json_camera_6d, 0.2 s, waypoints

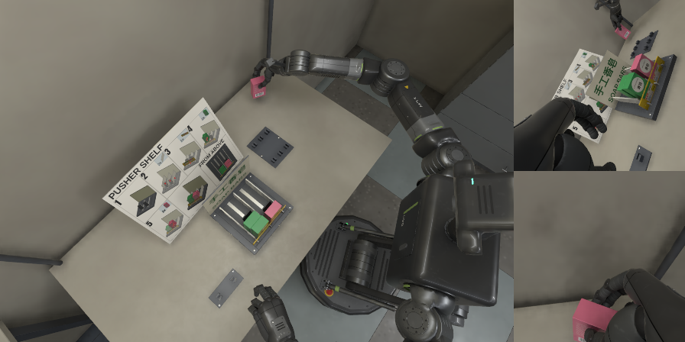R 7 -357 1098, -44 48 76, -36 -87 34, 24, tips 15 26 124, 24 65 125, 7 65 125, -10 40 61, -21 40 55. L 15 350 726, -38 15 91, 22 97 -7, 39, tips 15 -19 124, 24 -74 125, 6 -74 125, -10 -40 66, -21 -39 60. Base. Camera 995, 0 -37 -93
{"right": {"position": [0.007, -0.357, 1.098], "rotation": [-0.824, 0.118, -0.554, -0.355, -0.869, 0.344], "gripper": 0.024, "thumb": [0.015, 0.026, 0.124], "index": [0.024, 0.065, 0.125], "middle": [0.007, 0.065, 0.125], "ring": [-0.010, 0.040, 0.061], "little": [-0.021, 0.040, 0.055]}, "left": {"position": [0.015, 0.350, 0.726], "rotation": [0.896, -0.177, 0.407, 0.223, 0.972, -0.068], "gripper": 0.039, "thumb": [0.015, -0.019, 0.124], "index": [0.024, -0.074, 0.125], "middle": [0.006, -0.074, 0.125], "ring": [-0.010, -0.040, 0.066], "little": [-0.021, -0.039, 0.060]}, "base": [0.000, 0.000, 0.000]}

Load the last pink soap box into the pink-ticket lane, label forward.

{"right": {"position": [0.022, -0.330, 1.077], "rotation": [-0.757, 0.247, -0.605, -0.512, -0.799, 0.316], "gripper": 0.010, "thumb": [0.017, 0.050, 0.115], "index": [0.022, 0.053, 0.121], "middle": [0.006, 0.053, 0.120], "ring": [-0.010, 0.040, 0.058], "little": [-0.021, 0.040, 0.053]}, "left": {"position": [0.015, 0.350, 0.726], "rotation": [0.896, -0.177, 0.408, 0.223, 0.972, -0.068], "gripper": 0.039, "thumb": [0.015, -0.020, 0.124], "index": [0.024, -0.073, 0.125], "middle": [0.006, -0.075, 0.125], "ring": [-0.010, -0.040, 0.066], "little": [-0.022, -0.040, 0.059]}, "base": [0.000, 0.000, 0.000]}
